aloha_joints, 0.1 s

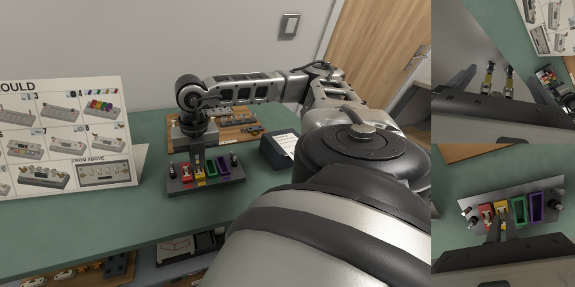R joints 78 78 -78 130 -92 91 90, 325 -298 59, 0 0 -100, -63 -78 0, 11. L joints 129 15 -102 75 -53 99 -120, 435 41 305, 0 0 -100, 0 -100 0, 110. Torso joints 380. Base. Head -53 40. Camera 91 -68 403, 46 -62 -64, -80 -60 0
[2.258, 0.254, -1.772, 1.317, -0.926, 1.726, -2.093, 1.00, 1.358, 1.369, -1.367, 2.267, -1.608, 1.594, 1.574, 0.10, 0.380, 0.000, 0.000, 0.000, -0.932, 0.694]

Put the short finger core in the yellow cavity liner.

[2.258, 0.254, -1.772, 1.317, -0.926, 1.726, -2.094, 1.00, 1.351, 1.369, -1.370, 2.264, -1.608, 1.584, 1.570, 0.00, 0.380, 0.000, 0.000, 0.000, -0.932, 0.694]
